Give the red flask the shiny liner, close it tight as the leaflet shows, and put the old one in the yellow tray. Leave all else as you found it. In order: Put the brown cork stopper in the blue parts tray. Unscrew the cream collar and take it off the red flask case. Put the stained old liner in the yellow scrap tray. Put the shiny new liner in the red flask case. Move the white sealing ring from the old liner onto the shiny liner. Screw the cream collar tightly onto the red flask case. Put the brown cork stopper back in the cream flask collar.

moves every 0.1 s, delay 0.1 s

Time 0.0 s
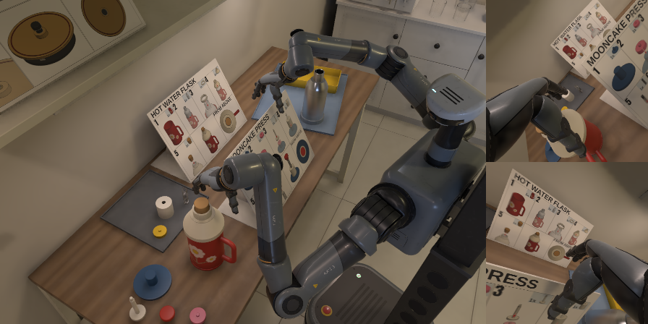C545 R520697519499600499431500572096t517487622i529606624m506607625r482607621e621665530 L483702418500600500569500428096t517513622i529394623m506393625r482393621e527729361

hold
R500498500 L500497500
R500491500e500491500 L500491500e500491500
R500483500e500482500 L500483500e501483500
R501476500e500477500 L501477500e500477500
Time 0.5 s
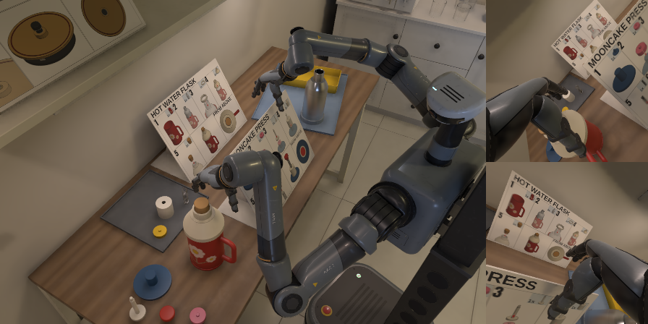C545 R520693519499600499431500572096t517487622i529606624m506607625r482607621e621661530 L483697418500600500569500428096t517513622i529394623m506393625r482393621e527725361

R501473500e500477499 L501473500e498475501
R500474500e500477499 L500474500e498476501
R500478500e500478500 L500477500e499478500
R500480500e500479500 L500479500e500479499
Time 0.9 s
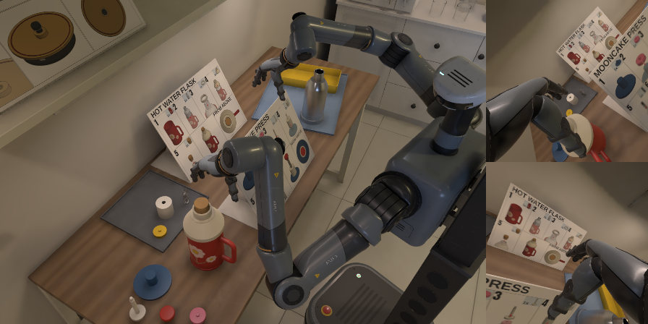C545 R520682519499600499431500572096t517487622i529606624m506607625r482607621e621651530 L483687418500600500569500428096t517513622i529394623m506393625r482393621e526715361

R500480500e500480500 L500480500e501480499
R501483500e500481501 L500484500e502483499
R501490500e501486502 L500490500e504489499
R500497500
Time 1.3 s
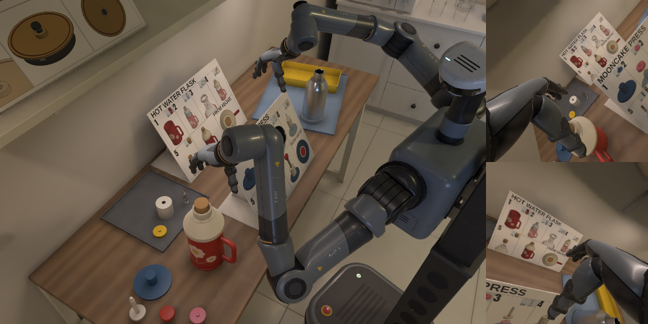C545 R521675519499600499431500572096t517487622i529606623m506607625r482607621e621644530 L483680418500600500569501428096t517513622i529394623m506393625r482393621e527707361

hold
hold
hold
hold
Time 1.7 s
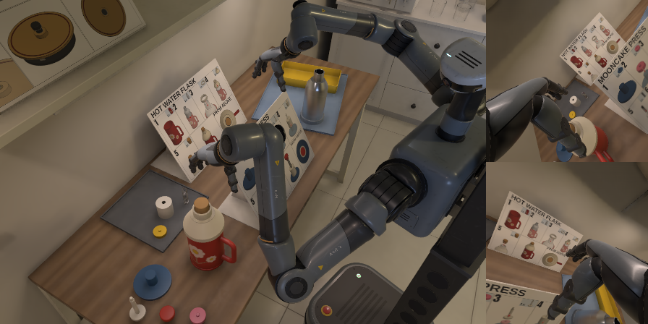C545 R520675519499600499431500572096t517487622i529606623m506607625r482607621e621644530 L483680418500600500569500428096t517513622i529394623m506393625r482393621e527707360

B501500504
B504500514
L500500500 B509500530
R498500499 L499501499 B514501546
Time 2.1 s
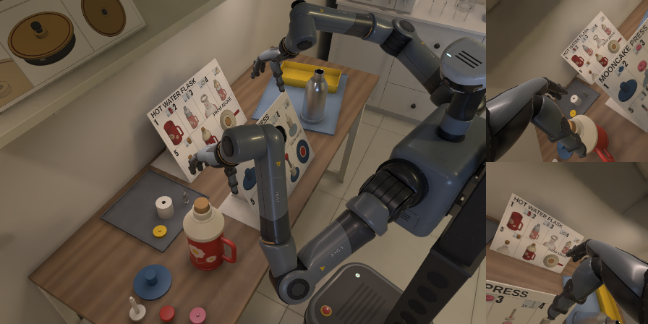C545 R516675516499600499428500569096t517487622i529606623m506607625r482607621e615643531 L482679413499600500572501431096t517513622i529394623m506393625r482393621e528707358

L498501498 B518501558
R497500498 B520501566
B522501569
L501499499 B523502572
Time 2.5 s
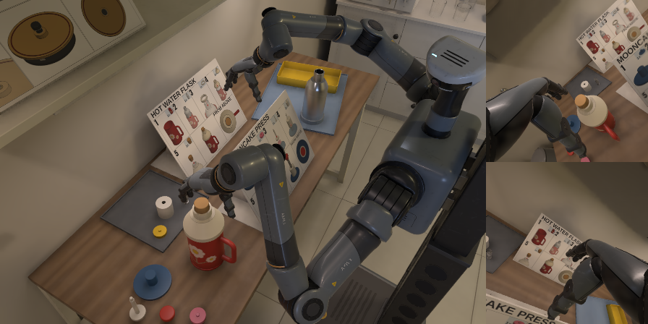C545 R490675494500600499415500552096t517487622i529606623m506607625r482607621e588643530 L480680386500600500585500448096t517513622i529394623m506393625r482393621e535708344

R501500500 B522502571
B520501565
B517501554
L501499501 B514501544
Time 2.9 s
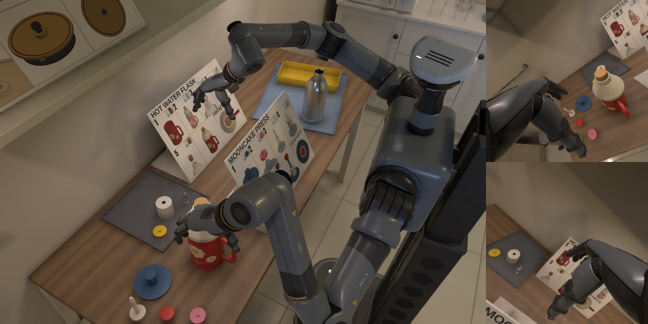C545 R474675473500600499407500537096t517487622i529606623m506607625r482607621e560643525 L482680365500600500593500463096t517513622i529394623m506393625r482393621e545708332

R502499502 B510501530
L501499502 B505500514
R501499503
L501499502
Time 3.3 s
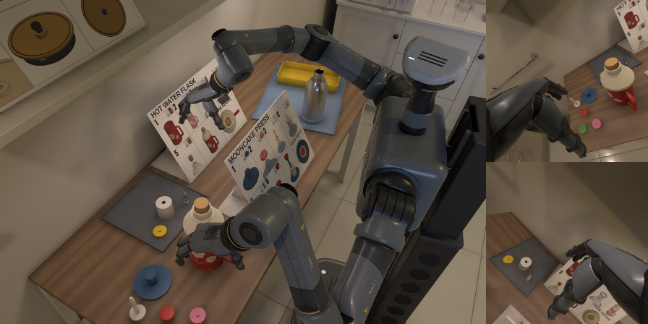C545 R469675466500600499405500532096t517487622i529606623m506607625r482607621e553643522 L483680359500600500595500468096t517513622i529394623m506393625r482393621e549708329

hold
hold
hold
hold
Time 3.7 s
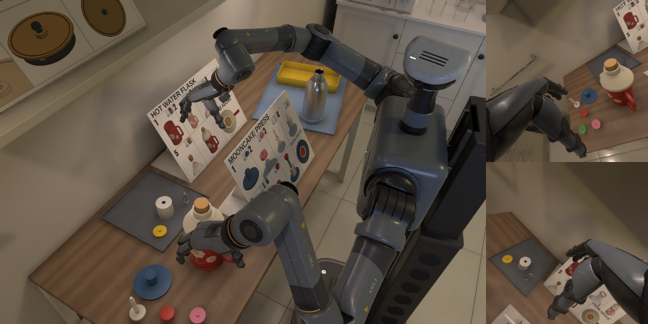C545 R469675466500600499405500532096t517487622i529606623m506607625r482607621e553643523 L483680359500600500595501468096t517513622i529394623m506393625r482393621e548707329

Rr500497501
Rr502477499
Rr505443481
Rr504440456
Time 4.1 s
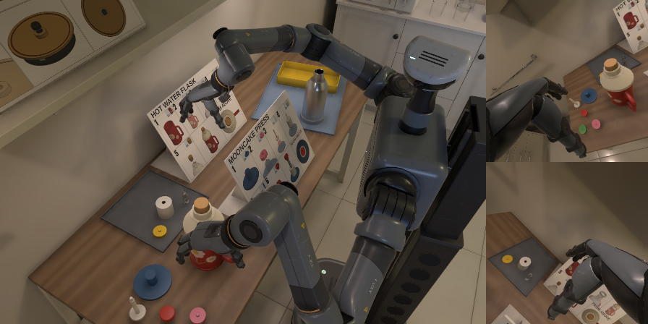C545 R469675466500600499405500532096t517487622i529606623m506607625r485578619e553643523 L483680359500600500595501468096t517513622i529394623m506393625r482393621e549707329

Rr502462451
hold
Rr500499489
Rr500500494
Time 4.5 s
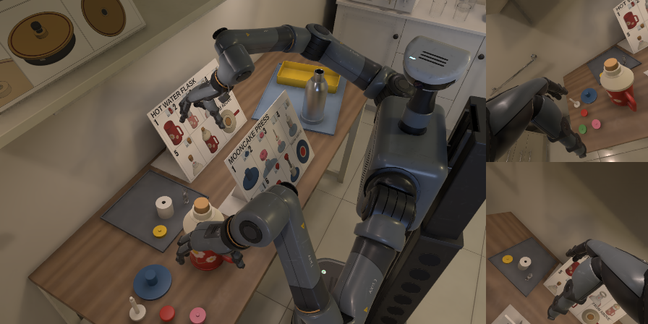C545 R469675466500600499405500532096t517487622i529606623m506607625r487540571e553643523 L483680359500600500595500468096t517513622i529394623m506393625r482393621e549707329

hold
Lr500504501
Lr502523500
Lr505557482
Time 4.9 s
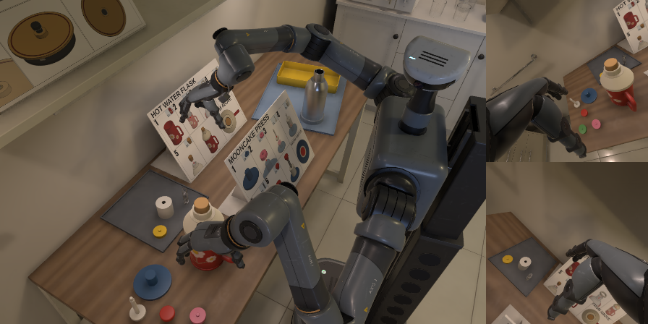C545 R469675466500600499405500532096t517487622i529606623m506607625r487540567e553643523 L483680359500600500595500468096t517513622i529394623m506393625r483401622e549707329

Lr504559456
Lr502539451
hold
hold
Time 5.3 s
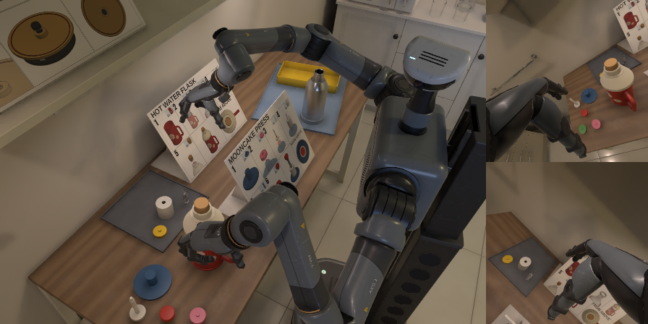C545 R469675466500600499405500532096t517487622i529606624m506607625r487540567e553643523 L483680359500600500595500468096t517513622i529394623m506393625r487461572e549707329

Lr500500494
R500501496500499500500t500504501i500497501m500496500 L500500500500501500500t500496501i500503501m500504500r500499495
R501503484500494500500t500509502i499491501m500491500 L499502500500505500500i500504501m500505500e506497495
R502506470500490500500t500502501i500497501m500499500 L497505500500509500500i500504501m500505500e511494490
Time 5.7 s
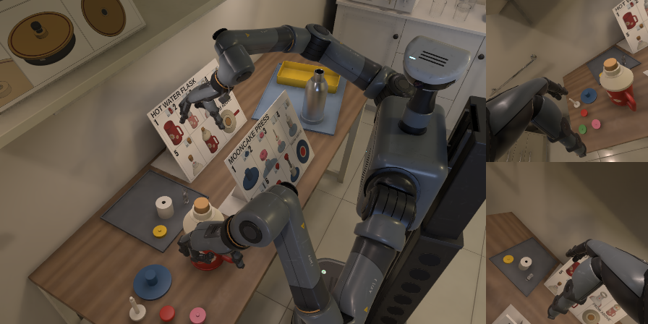C545 R469676463500600499404500528095t517491623i529602625m506603625r487540567e552644522 L483680359500600500594500465096t517510623i529397624m506396625r487460567e549707328

R501508458500487500500t500515503i499492501m500491500r500500498 L497507499500512500500t500494501i499506500m500505500e513493489
R501509450500484500500t500504500i500497500m500497500r500501500 L497508499500514500500i500502500m500501500e511494491
R500509449500483500500t500504500m500495500r500500501 L496508500501515500500t500487502i500505501m500505500r500500499e510493492
R500509450500483500500t500501500m500498500r500500501 L495508500501516500500t500499500i500501500m500501500r500500501e510491491
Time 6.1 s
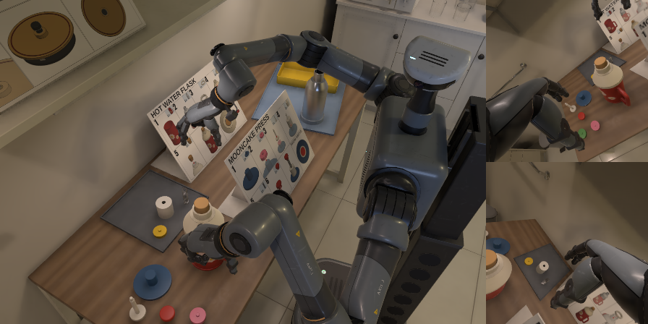C545 R470680443501600499400501506081t517499624i528596625m506597625r487541567e547646512 L481683359500600500585500447085t517503624i528401625m506400625r487460566e554704324

R500508451499484501500t500517501i499492501m500489500r500500498 L495508500500515500500t500493501i500505501m500505500r500500499e509490491
R501508451499484501500t500499500i500499500m500499500r500500499 L496507500500513501500t500505499i500499499m500501500r500500501e508490492
R501507451499484500500t500507500i500496500m500496500r500500499 L497506500500511501500t500504499e505493495
R501507453500484500500t500491498i500503499m500505500r500500501 L498504500501508500500m500499500e502494497
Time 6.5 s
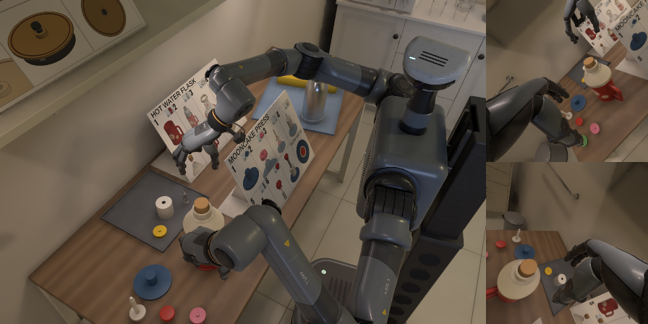C545 R470683422501600499402501482072t517505625i528593625m506592625r487540566e543649500 L480687359499600500573501431082t517502624i528403625m506403625r487460567e557700321

R501507461500487501500 Li500499500m500499500e501496498
R502506472499491501500 L500500500500501500500
R502503486
R501500497499499500500i500501500
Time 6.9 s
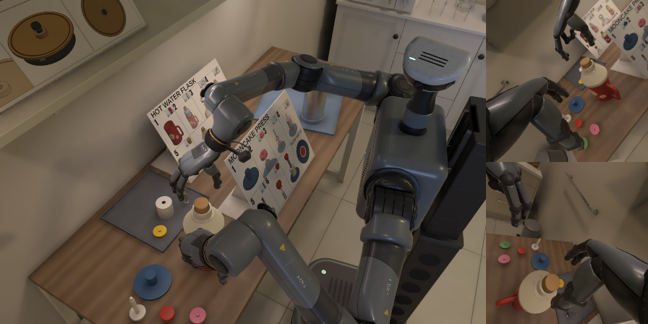C545 R471686409501600499405500468079t517499623i528594625m506595625r487540566e542651491 L479687359500600501570501428085t517504623i528402625m506403625r487460567e558699320

Rt500499500
hold
hold
R500511500t500503500i500499500m500499500 L500500500
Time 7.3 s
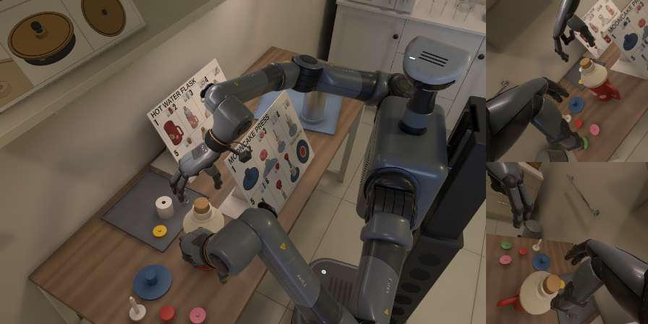C545 R471686409501600499405500468081t517498623i528595625m506595625r487540566e542651491 L479687359500600501570501429085t517504623i528402625m506403625r487460567e558699320

R500522501t500508500i499493500m500494500
R501528501t500513500i499488500m500488500
R502527501t500513500i499488500m500488500
R501520500t500512500i499489500m500488500
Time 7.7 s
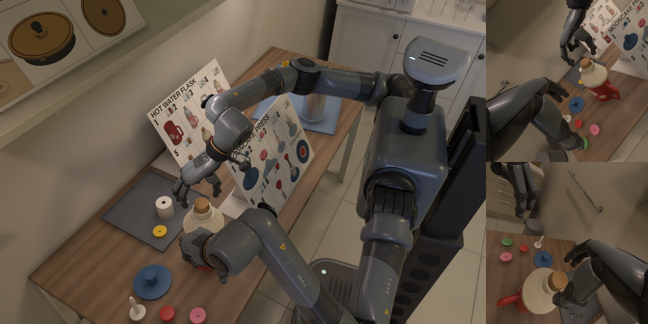C545 R471696409501600499405500468058t517510623i527584625m506585625r487540566e541656493 L479687359500600501570501429085t517504623i528402625m506403625r487460567e558699320

R500512500t500511500i499488500m500488500
R500506500500499500500t500509500i499488500m500488500
R500502500500498500500t500509500i499489500m500489500
Rt500507500i499494500m500494500
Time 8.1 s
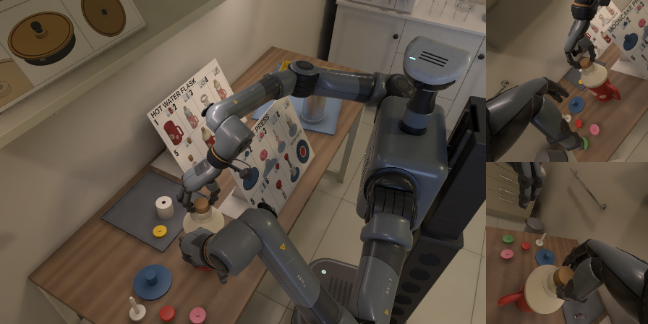C545 R471699409501600499406500467035t517520624i526571625m506571625r487540566e541657493 L479687359500600501570501429085t517504623i528402625m506403625r487460567e558699320

R500497500500501500500t501504499i500496499m500497499 L500500501500501500500
R500485501500502500500t502519495i499490497m500492496r500500498 L500500504500505500500
R502472504500502500500t504533489i499483495m500485493r500500497 L499500508500510500500
R506468519500505500500t504536487i499482494m500484493 L498500512500514500500
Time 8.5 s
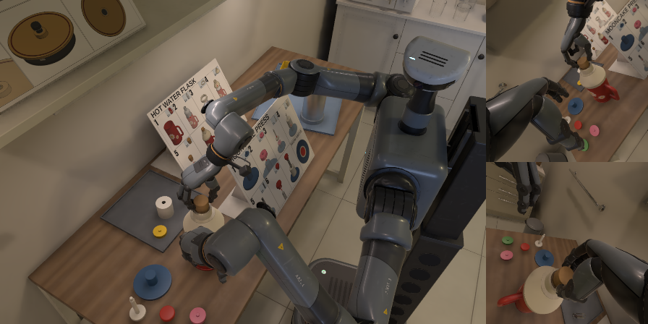C545 R471693410501600499405500469032t517522623i526570625m506569624r487540565e541654493 L479687361500600501564501423085t517504623i528402625m506403625r487460567e556698320

R511471535500510500500t504537486i498479493m500482493r500500497 L498501515500516500500
R514476546500513500500r500500497 L498500517500518500500
R515482551500513500500t504535487i498480494 L498500516500518500500e491487500
R515487552501514500500t504532489i499482495m500484494r500500497 L498500514500518500500e494481497
